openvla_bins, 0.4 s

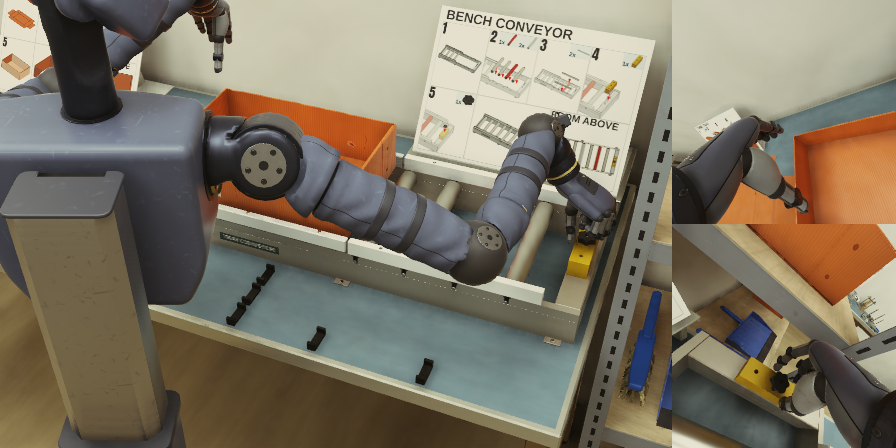R 447 20 1591, 2 79 62, 91 24 -33, 17, tips 0 26 124, 30 70 126, 7 45 69, -10 42 61, -21 41 56. L -220 -332 1716, 2 79 62, -3 62 -78, 96, tips 15 12 123, 21 -106 124, 4 -106 125, -13 -107 122, -28 -104 102. Base. Camera 1132, -2 -78 -62

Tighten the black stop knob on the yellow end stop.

128 128 128 128 128 128 0 136 136 128 123 119 126 128 128 128 128 128 128 128 128 128 128 128 128 128 128 128 255 128 128 128 128 128 128 128 128 128 128 128 128 128 128 128 128 128 128
